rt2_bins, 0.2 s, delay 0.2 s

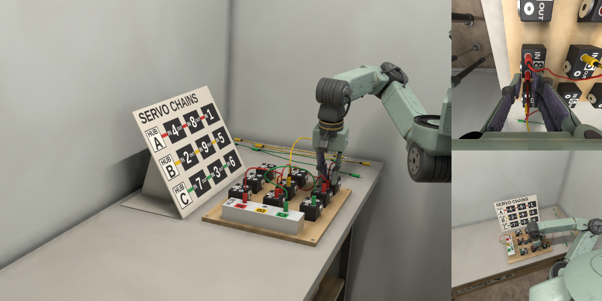R 488 32 86, -1 -16 -99, 100 0 -1, 19. Base. Camera 175 1448 604, 38 -87 -30, -91 -41 3

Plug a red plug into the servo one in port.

0 128 128 128 128 128 128 209 128 128 128
